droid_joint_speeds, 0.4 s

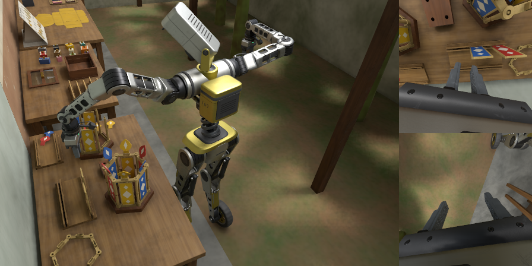R joints 50 109 -46 101 103 -93 -16, 282 -542 363, 0 0 -100, -23 97 0, 77. L joints 21 127 -72 96 131 -49 20, 159 625 255, 0 -1 -100, -86 50 0, 22. Torso joints 477. Base. Camera -952 873 1233, 59 -51 -63, -62 -78 5

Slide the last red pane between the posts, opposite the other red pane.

[0.00, 0.00, -0.01, 0.00, 0.00, 0.01, 0.00, 0.30, 0.27, 0.05, -0.28, -0.05, -0.02, -0.04, -0.80, 0.77, 0.003, 0.000, 0.000, 0.000]
